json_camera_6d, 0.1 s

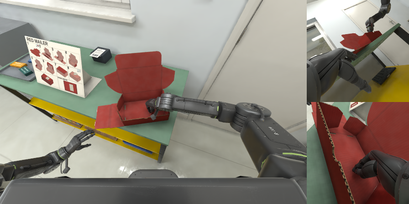R -15 55 674, 0 59 81, -68 -60 43, 0, tips 11 41 102, 18 40 105, 4 41 105, -11 42 102, -23 44 92. L -360 218 662, 59 -10 80, -43 80 41, 81, tips 13 10 103, 18 -89 104, 3 -89 105, -10 -90 102, -23 -85 87. Base. Head 0 54. Camera 1362, 0 -58 -81
{"right": {"position": [-0.015, 0.055, 0.674], "rotation": [-0.735, 0.550, -0.397, -0.678, -0.596, 0.430], "gripper": 0.000, "thumb": [0.011, 0.041, 0.102], "index": [0.018, 0.040, 0.105], "middle": [0.004, 0.041, 0.105], "ring": [-0.011, 0.042, 0.102], "little": [-0.023, 0.044, 0.092]}, "left": {"position": [-0.360, 0.218, 0.662], "rotation": [0.685, 0.592, -0.425, -0.434, 0.800, 0.414], "gripper": 0.081, "thumb": [0.013, 0.010, 0.103], "index": [0.018, -0.089, 0.104], "middle": [0.003, -0.089, 0.105], "ring": [-0.010, -0.090, 0.102], "little": [-0.023, -0.085, 0.087]}, "base": [0.000, 0.000, 0.000], "head": [-0.001, 0.949]}

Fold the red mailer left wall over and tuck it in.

{"right": {"position": [-0.014, 0.058, 0.678], "rotation": [-0.740, 0.548, -0.391, -0.673, -0.600, 0.433], "gripper": 0.000, "thumb": [0.017, 0.067, 0.085], "index": [0.016, 0.023, 0.095], "middle": [0.004, 0.032, 0.099], "ring": [-0.011, 0.043, 0.102], "little": [-0.023, 0.045, 0.092]}, "left": {"position": [-0.360, 0.220, 0.665], "rotation": [0.690, 0.590, -0.419, -0.431, 0.800, 0.418], "gripper": 0.081, "thumb": [0.013, 0.010, 0.103], "index": [0.018, -0.089, 0.104], "middle": [0.003, -0.089, 0.105], "ring": [-0.010, -0.090, 0.102], "little": [-0.024, -0.088, 0.085]}, "base": [0.000, 0.000, 0.000], "head": [-0.003, 0.948]}
